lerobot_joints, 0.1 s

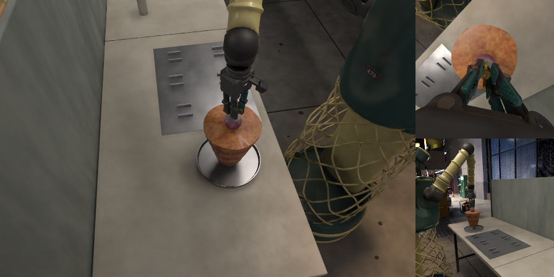R joints 146 19 24 125 -49 -39 -53, 591 -135 309, 0 0 -100, 96 28 0, 16. Torso joints 713. Base. Camera 939 329 966, -28 -50 -82, -87 49 0
{"j1.pos": 146.3, "j2.pos": 19.0, "j3.pos": 24.5, "j4.pos": 124.8, "j5.pos": -48.6, "j6.pos": -39.4, "j7.pos": -53.0, "grip.pos": 15, "t1.pos": 713.3, "forward.pos": 0.0, "left.pos": 0.0, "turn_left.pos": 0.0}

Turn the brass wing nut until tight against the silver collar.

{"j1.pos": 146.7, "j2.pos": 17.9, "j3.pos": 23.7, "j4.pos": 125.0, "j5.pos": -47.3, "j6.pos": -38.5, "j7.pos": -48.7, "grip.pos": 0, "t1.pos": 713.6, "forward.pos": 0.0, "left.pos": 0.0, "turn_left.pos": 0.0}
